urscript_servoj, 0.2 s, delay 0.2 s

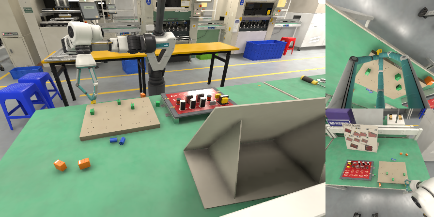R joints 134 84 -94 116 93 -95 -59, 598 -484 24, 23 0 -97, -1 100 -1, 1, tips 0 -6 199, 10 -3 197, 1 4 196. Torso joints 110. Base. Camera 1366 -376 398, -81 26 -53, 30 95 0
servoj([2.3336, 1.4680, -1.6368, 2.0248, 1.6198, -1.6529, -1.0284])
rq_move(254)
set_thumb([0.000, -0.006, 0.199])
set_index([0.010, -0.003, 0.197])
set_middle([0.001, 0.004, 0.196])
set_torso([0.110])
set_base([0.000, 0.000, 0.0000])

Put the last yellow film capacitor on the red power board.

servoj([2.3376, 1.4660, -1.6294, 2.0211, 1.6239, -1.6613, -1.0299])
rq_move(185)
set_thumb([0.000, -0.030, 0.199])
set_index([0.027, 0.017, 0.200])
set_middle([-0.026, 0.015, 0.199])
set_base([0.000, 0.000, 0.0003])
